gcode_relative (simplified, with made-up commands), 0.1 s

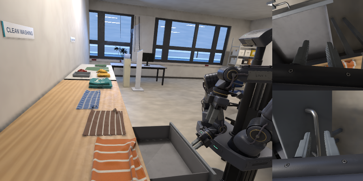R 331 32 709, 77 0 -64, -64 0 -77, 26. L 406 217 1012, 17 0 -99, 34 94 6, 34. Base. Camera 905 781 1318, -22 -94 -28, -98 20 7

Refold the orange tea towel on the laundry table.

T1 G91 G1 X-1.9 Y0.1 Z10.5
T2 G91 G1 X0.1 Y-0.4 Z-0.4
